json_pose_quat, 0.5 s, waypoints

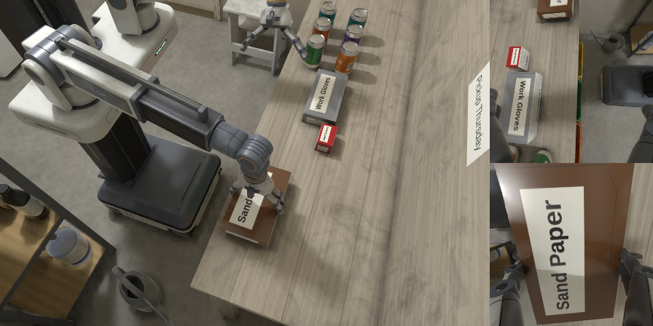R 640 -275 955, 5 0 -100, 100 -1 5, 126, tips 0 -74 145, 12 76 145, -12 76 145. L 545 156 1084, 14 -44 -89, -99 0 -15, 126, tips 0 102 126, 12 -102 129, -12 -102 129. Camera 736 -637 1806, -17 47 -87, 94 34 0
{"right": {"position": [0.640, -0.275, 0.955], "rotation": [0.015, 0.710, 0.704, 0.018], "gripper": 0.126, "thumb": [0.000, -0.074, 0.145], "index": [0.012, 0.076, 0.145], "middle": [-0.012, 0.076, 0.145]}, "left": {"position": [0.545, 0.156, 1.084], "rotation": [0.106, 0.674, -0.699, 0.213], "gripper": 0.126, "thumb": [0.000, 0.102, 0.126], "index": [0.012, -0.102, 0.129], "middle": [-0.012, -0.102, 0.129]}}

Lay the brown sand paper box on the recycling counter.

{"right": {"position": [0.720, -0.186, 0.963], "gripper": 0.118, "thumb": [0.000, -0.042, 0.152], "index": [0.012, 0.049, 0.152], "middle": [-0.012, 0.048, 0.152]}}
